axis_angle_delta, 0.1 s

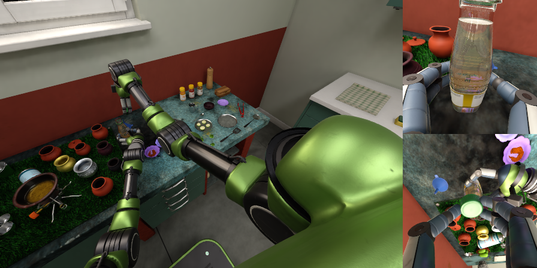R 824 -95 213, 2 22 -98, -99 11 0, 27, tips 0 -21 144, 12 24 146, -12 22 146. L 820 -41 68, 94 25 -25, 26 -97 0, 46, tips 0 31 144, 12 -32 146, -12 -33 146. Camera 100 -47 701, 55 -40 -74, -58 -81 0

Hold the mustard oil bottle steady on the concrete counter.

right position: -0.2 4.7 -0.3; rotation: 0.05 -0.03 1.00 9.0; gripper: 1.2; thumb: 0.0 2.4 -1.1; index: 0.0 -2.1 -0.7; middle: 0.0 -2.1 -0.8
left position: 0.0 0.0 -0.2; rotation: -0.05 1.00 -0.04 0.2; gripper: 3.1; thumb: 0.0 -2.5 -0.7; index: 0.0 2.2 -0.5; middle: 0.0 2.2 -0.5
